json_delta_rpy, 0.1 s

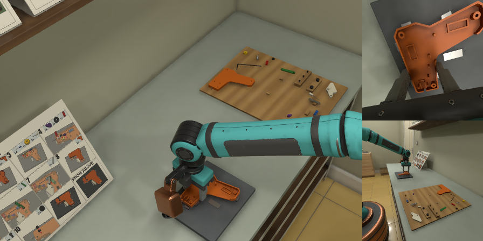R 514 356 40, -2 -3 -100, -95 -30 3, 51. Camera -65 717 1060, 60 -34 -73, -53 -85 -4

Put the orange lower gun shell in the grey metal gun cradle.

{"arm": {"position": {"x": 0.6, "y": 1.1, "z": 0.1}, "grip": 0.41}}
